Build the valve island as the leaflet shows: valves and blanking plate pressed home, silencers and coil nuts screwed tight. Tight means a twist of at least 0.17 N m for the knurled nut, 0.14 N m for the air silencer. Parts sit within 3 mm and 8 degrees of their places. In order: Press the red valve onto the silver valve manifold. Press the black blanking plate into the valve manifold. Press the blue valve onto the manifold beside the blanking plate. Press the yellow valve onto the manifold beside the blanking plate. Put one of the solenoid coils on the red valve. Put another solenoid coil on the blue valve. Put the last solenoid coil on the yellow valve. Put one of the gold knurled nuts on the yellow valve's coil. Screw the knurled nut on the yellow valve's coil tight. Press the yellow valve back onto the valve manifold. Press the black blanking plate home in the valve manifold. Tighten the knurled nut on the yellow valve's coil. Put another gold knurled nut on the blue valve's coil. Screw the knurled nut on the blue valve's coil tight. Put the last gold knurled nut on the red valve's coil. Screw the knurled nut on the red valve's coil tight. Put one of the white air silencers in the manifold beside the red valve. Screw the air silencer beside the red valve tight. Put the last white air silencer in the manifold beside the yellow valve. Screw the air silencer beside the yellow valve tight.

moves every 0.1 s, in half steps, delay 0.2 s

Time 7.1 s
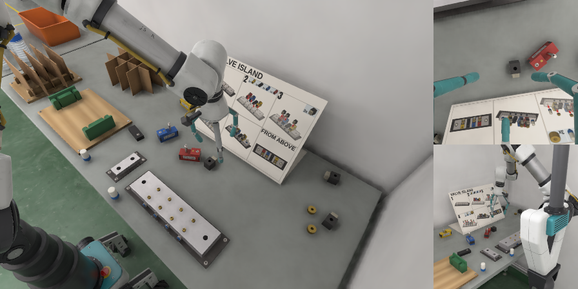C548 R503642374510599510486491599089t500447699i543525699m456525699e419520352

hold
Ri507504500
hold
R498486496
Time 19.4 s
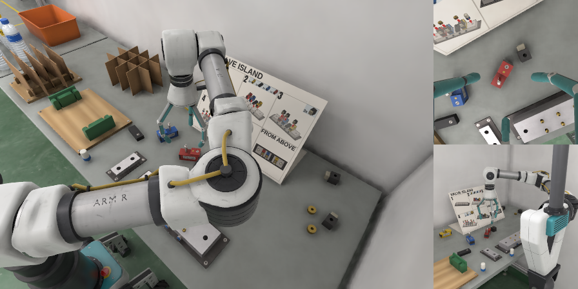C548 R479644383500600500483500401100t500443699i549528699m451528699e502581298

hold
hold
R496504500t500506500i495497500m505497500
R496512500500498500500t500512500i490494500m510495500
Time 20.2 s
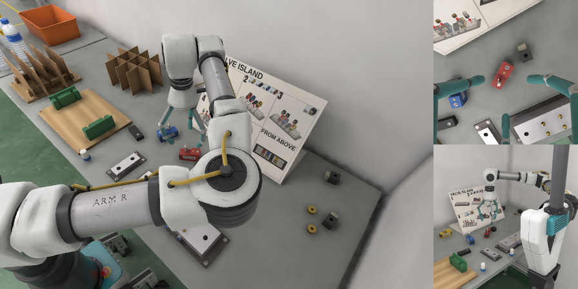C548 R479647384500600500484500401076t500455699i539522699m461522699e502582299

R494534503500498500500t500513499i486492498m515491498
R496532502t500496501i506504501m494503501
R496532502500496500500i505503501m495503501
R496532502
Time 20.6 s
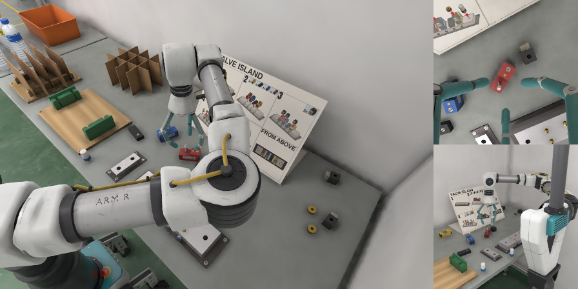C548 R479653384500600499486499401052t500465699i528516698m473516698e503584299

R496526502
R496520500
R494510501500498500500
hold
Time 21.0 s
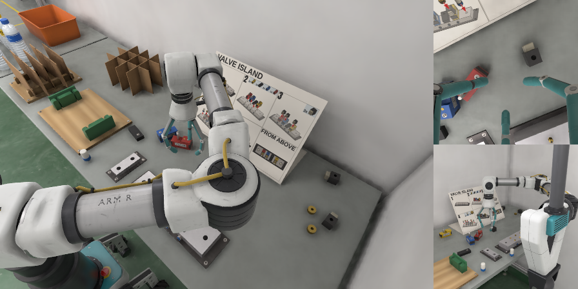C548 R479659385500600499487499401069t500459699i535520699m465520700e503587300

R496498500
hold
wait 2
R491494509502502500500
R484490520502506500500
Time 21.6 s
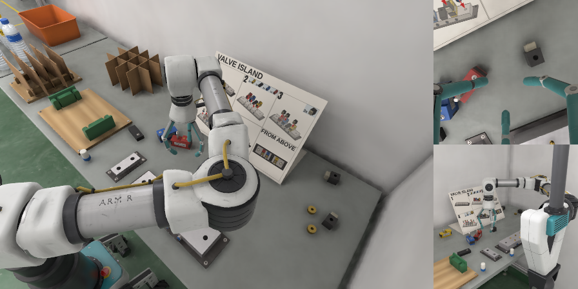C548 R479660385500600499488499401069t500459699i536521699m465520700e503587300

R475488536502510500500
R468488549500514498500
R465494555500516498500
R465502555500516500500
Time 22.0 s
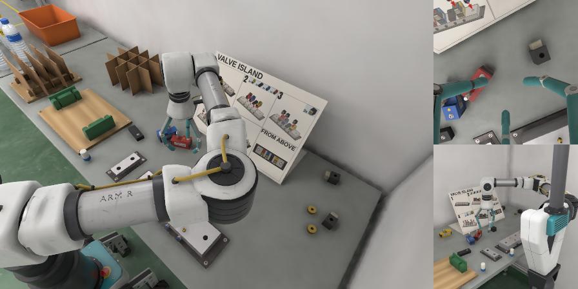C548 R475659390500600500483500401069t500459699i536521699m465520700e502587305

R470508545502512500500
R477510534502508500500
R486506519
hold
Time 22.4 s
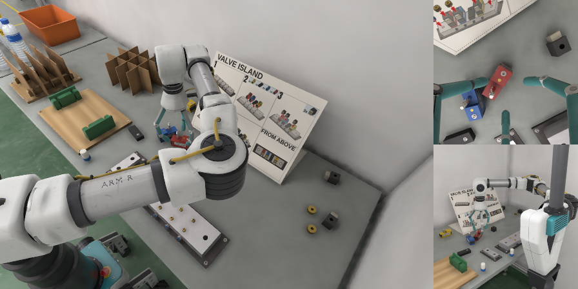C548 R470660399500600500475500403069t500459699i536521699m465520700e499587315

hold
hold
hold
hold
hold
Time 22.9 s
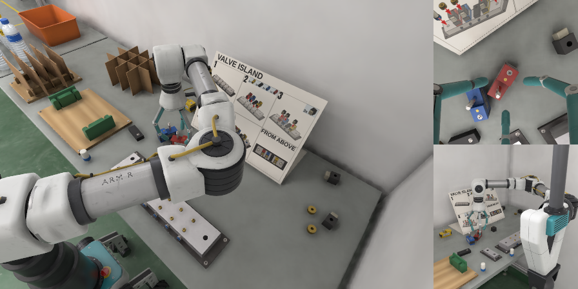C548 R470660400500600500474500403069t500459699i536521699m465520700e499588316

R500498498
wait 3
R496498500
hold
R496500500
R498506500
R498510500
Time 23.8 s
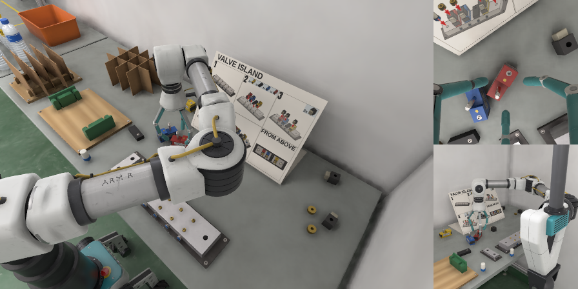C548 R470661400500600500474500403069t500459699i536521699m465520700e499588315

R498512500e500500500
R498510500
R498510500
R498512500
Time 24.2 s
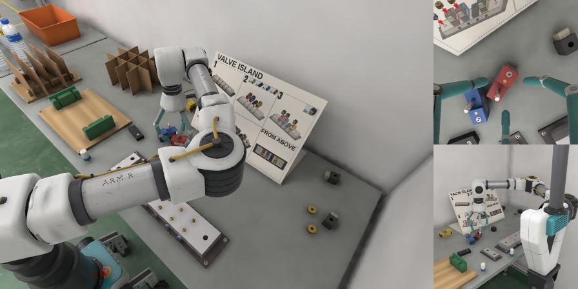C548 R470663400500600500474500403069t500459699i536521699m465520700e499588316

R498512500
R496512500
R496512500
R496512500
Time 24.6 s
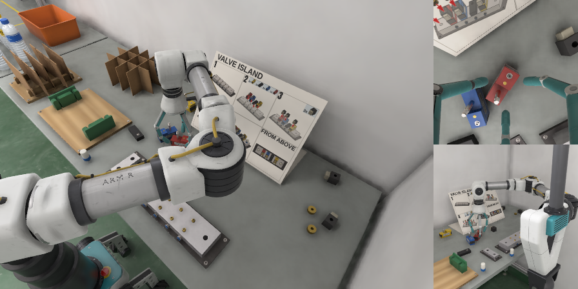C548 R470665400500600500474500403069t500459699i536521699m465520700e499589316

R498512500
R496512500
R496512500
R496510500
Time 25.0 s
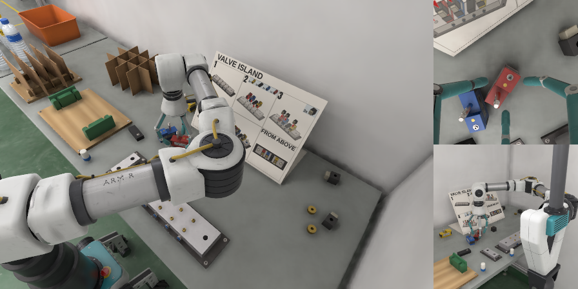C548 R470668400500600500474500403069t500459699i536521699m465520700e499590316

R498506500
R498502500
R498500500
hold
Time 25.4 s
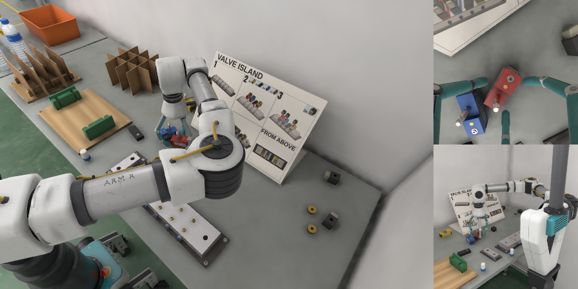C548 R470670400500600500474500403069t500459699i536521699m465520700e499591316

hold
Rt500501500i499500500m501499500
Rt500505500i496498500m504498500
hold
Rt500505500i496497500m505498500
Rt500505500i496497500m504497500
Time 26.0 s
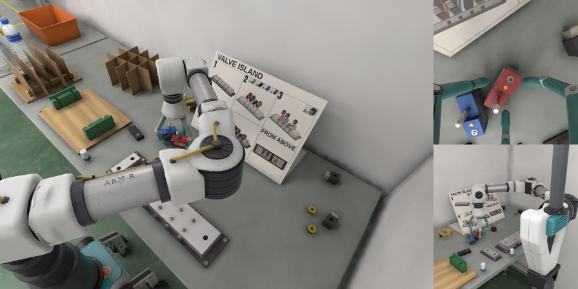C548 R470670400500600500474500403064t500462699i533520699m467519700e499591316

Rt500505500i496497500m504497500
Rt500505500i496498500m505497500
Rt500505500i496498500m505498500
Rt500505500i496498500m505497500
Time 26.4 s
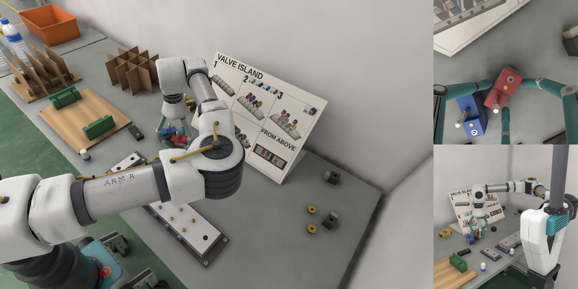C548 R470670400500600500474500403052t500468699i529516699m472516700e499591316

Rt500499500i496498500m505497500
Rt500499500i496498500m505497500
Ri496498500m505497500
Ri496497500m499500500
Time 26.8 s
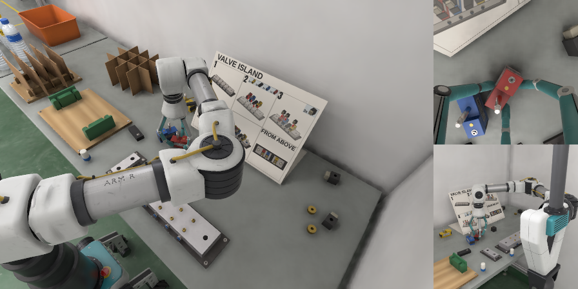C548 R470670400500600500474500403042t500471700i524514699m478513700e499591316

Ri496497500
Ri496497500
Ri495497500
Ri495497500
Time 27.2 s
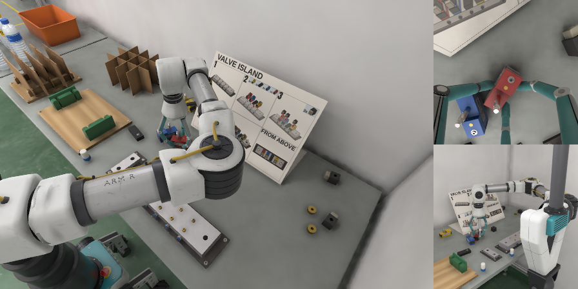C548 R470670400500600500474500403039t500470700i519512700m478513700e499591316

Ri495496500
Ri495496499
Ri494495499
Ri498497499m501499500
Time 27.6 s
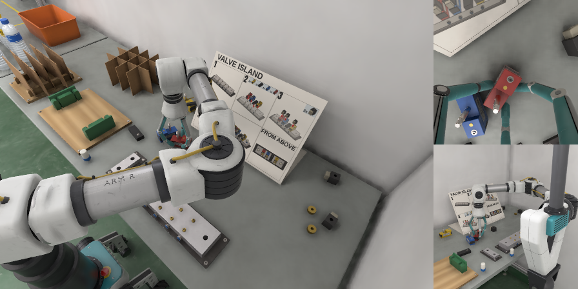C548 R470670400500600500474500403037t500470700i515510700m478513700e499591316

Rt500514496i484489493m517491494
Rt500526492i471482486m531482488
Rt500534488i464476480m535479483
Rt500534488i476475485m521482489
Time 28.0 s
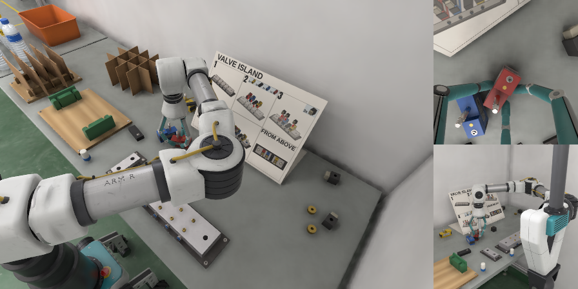C548 R470670400500600500474500403021t500472699i504510697m491509696e499591316

Rt500537487i480473486m520480489
R498486500t500533489i481472486m520479489
R500470498i482471486m520478489
R501446494500496500500i483470486m519478489
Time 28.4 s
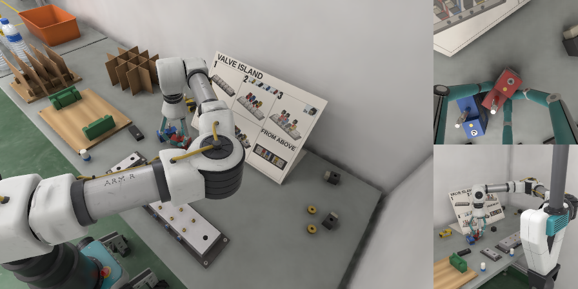C548 R470670400500600500474500403019t500472698i501509696m492508696e499591316

R503426484500490500500
R501416468500482500500t500534488i484469486m517478489
R495420450498476500500
R492436436498470500500t500535488i486469486m516478489
